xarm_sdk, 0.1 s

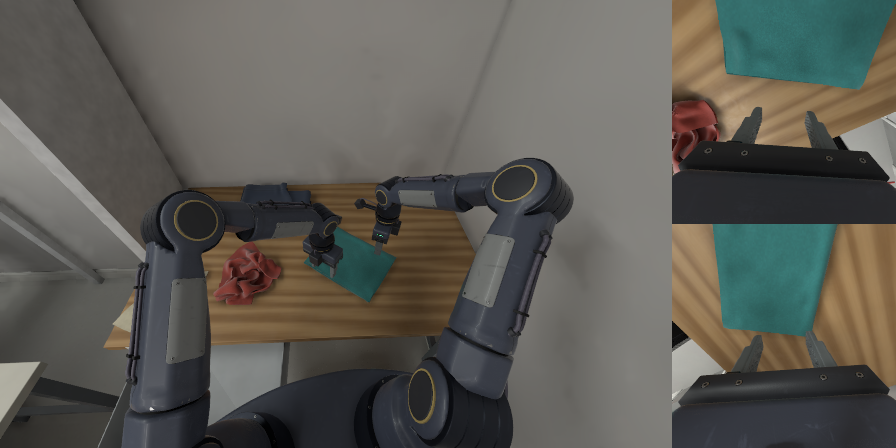R 517 -268 937, 0 0 -100, 82 -57 0, 60. L 479 -70 914, 0 0 -100, -71 -70 0, 60. Base. Head -12 48. Camera 51 -18 1601, 65 -14 -74, -21 -98 0
right.set_servo_cartesian([517.3, -267.8, 937.4, 180.0, 0.0, 55.2])
right.set_gripper_position(460)
left.set_servo_cartesian([479.3, -70.0, 914.2, -179.8, -0.1, -45.5])
left.set_gripper_position(462)
base.move(0.0, 0.0, 0.0)
head.move(-12.0, 48.0)

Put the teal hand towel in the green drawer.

right.set_servo_cartesian([528.6, -267.4, 930.7, 180.2, -0.1, 64.8])
left.set_servo_cartesian([480.9, -75.7, 909.4, -179.8, -0.1, -45.5])
base.move(-0.1, -0.1, 0.0)
head.move(-12.1, 48.1)
